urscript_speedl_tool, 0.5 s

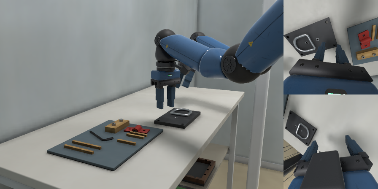R 178 226 1189, -36 89 -29, -25 20 95, 94. L 83 245 920, 0 100 1, -84 1 -53, 36. Camera 1159, 0 22 98, 100 0 0

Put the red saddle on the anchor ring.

speedl(in_tool([0.000, 0.000, 0.000, 0.00, 0.00, 0.00]), a=5) # right
rq_move(0) # right
speedl(in_tool([0.023, 0.100, 0.001, -0.01, 0.00, 0.65]), a=5) # left
rq_move(146) # left
